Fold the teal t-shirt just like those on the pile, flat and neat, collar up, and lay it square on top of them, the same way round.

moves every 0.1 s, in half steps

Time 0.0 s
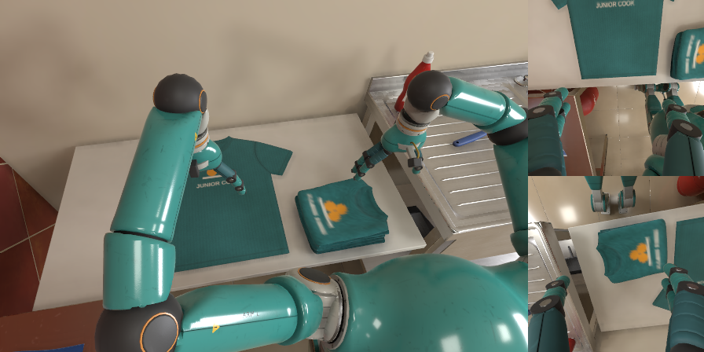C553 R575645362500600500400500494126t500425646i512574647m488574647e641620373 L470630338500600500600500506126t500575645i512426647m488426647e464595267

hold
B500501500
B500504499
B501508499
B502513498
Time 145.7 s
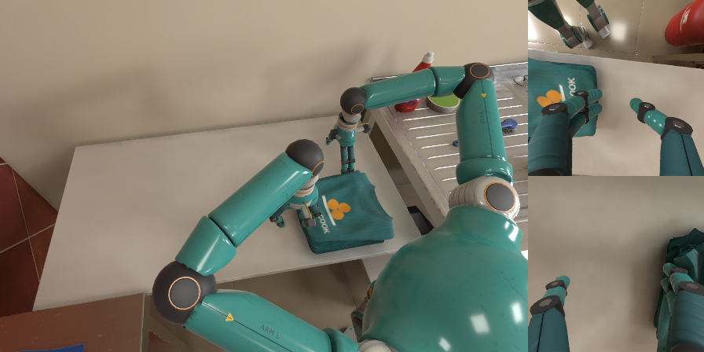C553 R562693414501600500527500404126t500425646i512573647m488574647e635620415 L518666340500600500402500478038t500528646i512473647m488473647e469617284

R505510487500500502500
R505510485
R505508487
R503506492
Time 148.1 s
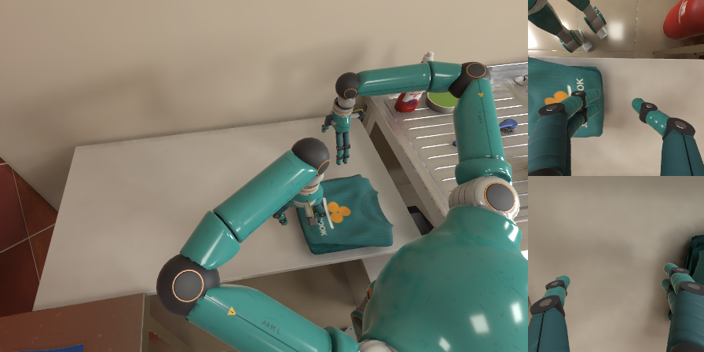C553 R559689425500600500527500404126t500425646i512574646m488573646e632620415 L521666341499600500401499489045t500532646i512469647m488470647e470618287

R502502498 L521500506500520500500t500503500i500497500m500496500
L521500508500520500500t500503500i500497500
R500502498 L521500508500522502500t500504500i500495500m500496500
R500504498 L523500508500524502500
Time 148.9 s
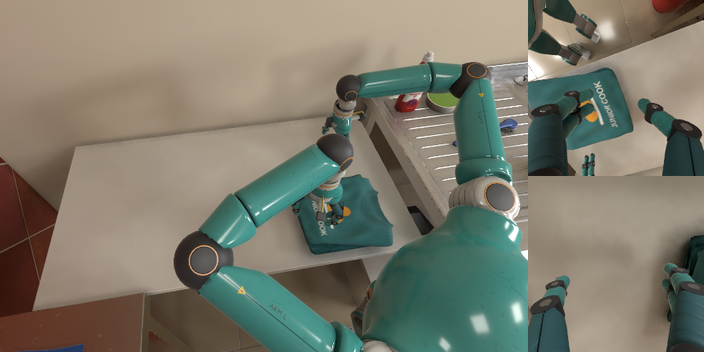C553 R559690424500600500527500404126t500425646i512574646m488573646e633620415 L531666344497600501403497525064t500541646i512460647m488460647e475617296

R502506496 L533502509500530502500t500507500i500493500m500493500
R500504496 L533502509500530502500t500504500i500496500m500496500
R500504496 L535500507500530502500t500508500i500492500m500492500
R502504496 L539500504500532500500t500504500i500496500m500496500
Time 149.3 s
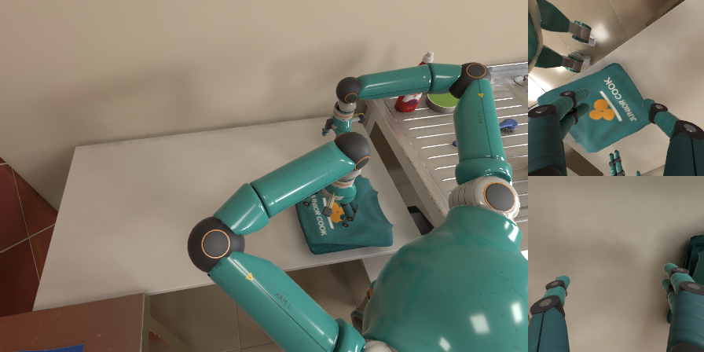C553 R559691423500600500527500404126t500425646i512574646m488573646e633620416 L539666346496600502412496547077t500548646i512454647m488453647e480618303

R502504496 L538500502502532500500t500508500i500492500m500492500
R502504496 L538500502502532502500t500504500i500496500m500496500
R502504496 L542498502502534502500t500508500i500492500m500492500
R502504496 L547500503502534502500t500503500i500497500m500497500e529490525
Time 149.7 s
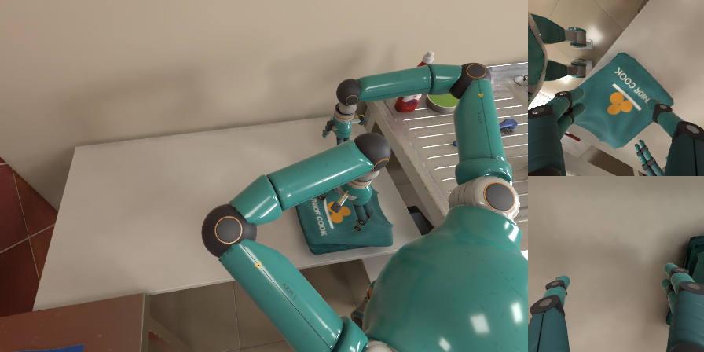C553 R560692422500600500527500404126t500425646i512574646m488573646e633620416 L548666347496600505427494568092t500555646i512447647m488446647e485618309

R502504496 L553504503504532502500t500508500i500492500m500492500e535490529
R502504496 L556506500504532502500t500502499i500497499m500497499
R502506498 L556506498502532502500t500508499i500492499m500492499
R502506498 L554508497502530502500t500503500i500497500m500497500
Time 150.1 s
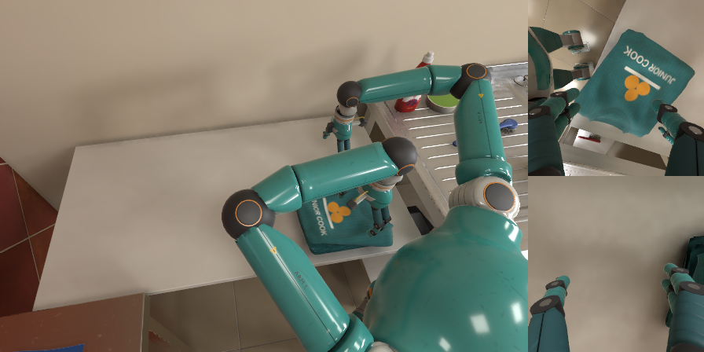C553 R560693421500600500527500404126t500425646i512574646m488573646e633621416 L561667347496600508446491584104t500561645i512440647m488440647e493617316

R502504496 L552510497504528500500t500508500i500492500m500492500
R499504494 L548512497504528500500t500501500i500498500m500499500
R500506496 L542514500502526502500t500507500i500493500m500494500
R502506496 L534516501502526502500t500502500i500498500m500498500
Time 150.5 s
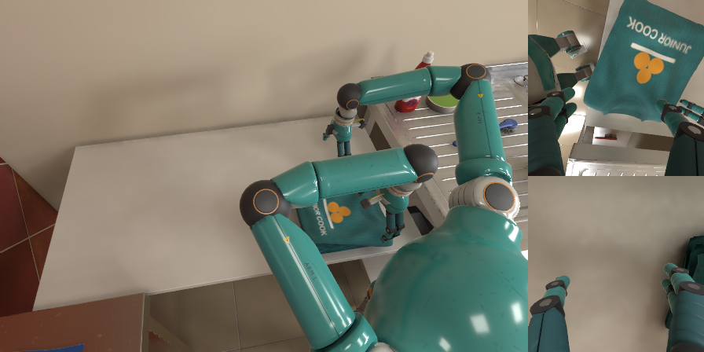C553 R560694420500600500527500404126t500425646i512574646m488573646e633621416 L571670347497599511465489593117t500567645i512433647m488434647e500618321

R504506496 L528516503502524502500t500507500i500493500m500493500
R501504494 L522514502502522500500t500502500i500498500m500497500
R501504494 L514514501504522500500t500506500i500494500m500494500
R501506494 L508516499504520500500t500503500i500498500m500498500
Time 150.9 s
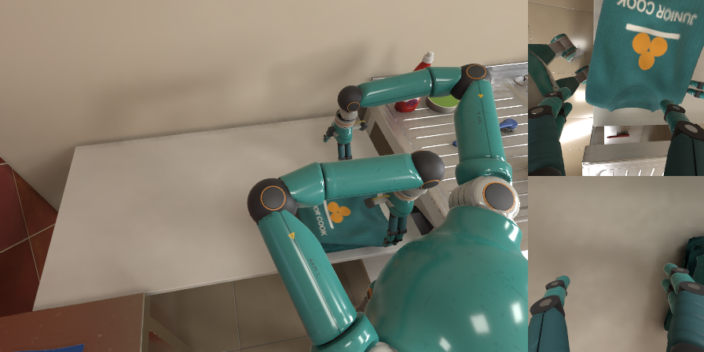C553 R561695419500600500527500404126t500425646i512574646m488573646e634621416 L575673347498599514482486597126t500573645i512428647m488428647e503620324

R503506492 L504522500502514502500t500503500i500497500m500497500
R503506488 L502526500
R503506486 L500534500500502500500t500501500
R503506486 L498536498
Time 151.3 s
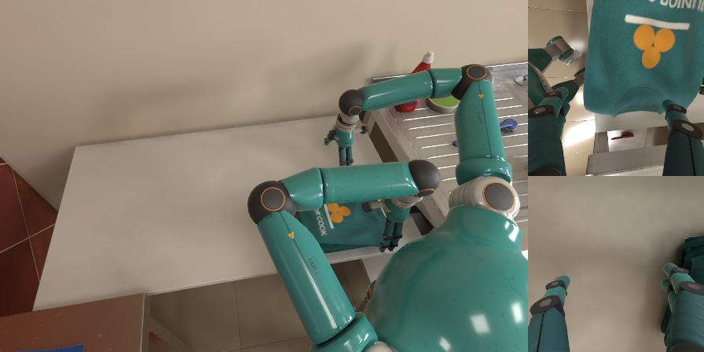C553 R561697416500600500527500404126t500425646i512574646m488573646e634622416 L576680347498599514487486598126t500575645i512426647m488426647e503624325

R503504492 L500522498
L500508500
hold
hold
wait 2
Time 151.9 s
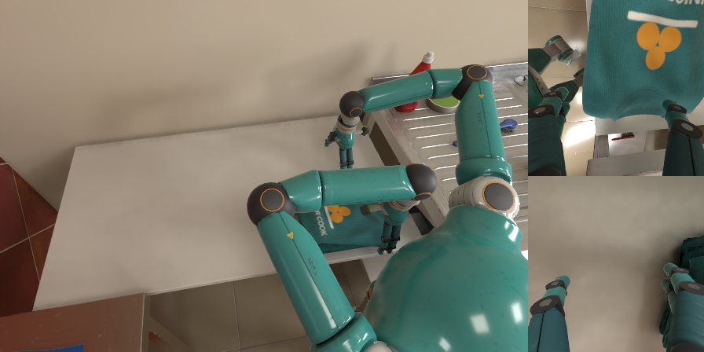C553 R562697416500600500527500404126t500425646i512574646m488573646e635622416 L575682347498599514487486598126t500575645i512426647m488426647e503626326

L500504500
R500498498 L498510500
L498512500e496500498
L498514500
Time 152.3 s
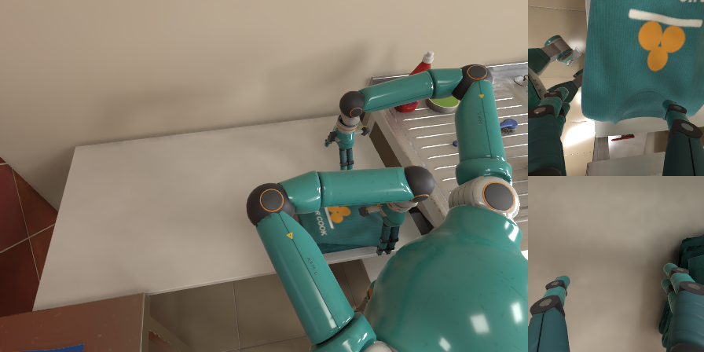C553 R562697415500600500527500404126t500425646i512574646m488573646e635622416 L575684347498599514487486598126t500575645i512426647m488426647e503626326

R500500498 L500514500
R500500498500498498500 L500514500
L498516500
L498518500
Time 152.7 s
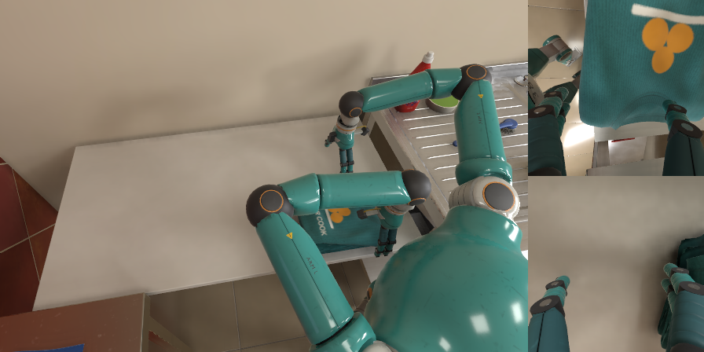C553 R562697415501600500528500404126t500425646i512574646m488573646e634622416 L575687347498599514487486598126t500575645i512426647m488426647e502628326

L498520502
L499520506
L501514508
L501506510
